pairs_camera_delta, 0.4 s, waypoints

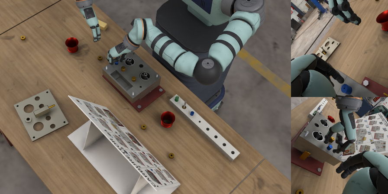R -202 -255 1501, -5 50 86, 38 81 -45, 54, tips 13 6 105, 18 73 105, 3 72 105. L -113 -140 1497, -6 47 88, 92 -31 23, 15, tips 13 -20 104, 13 -58 105, 5 -36 62. Base. Camera 2143, 6 -50 -86

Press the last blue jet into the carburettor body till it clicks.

R: position x=+0 y=+0 z=+0 grip=+1 thumb thumb_x=+0 thumb_y=+0 thumb_z=+0 index index_x=+0 index_y=+0 index_z=+0 middle middle_x=+0 middle_y=+0 middle_z=+0 | L: position x=+4 y=-10 z=-23 grip=+1 thumb thumb_x=+0 thumb_y=-1 thumb_z=+0 index index_x=+0 index_y=+1 index_z=+0 middle middle_x=+0 middle_y=-1 middle_z=+0 | base forward=+0 left=+0 turn_left=+0.0
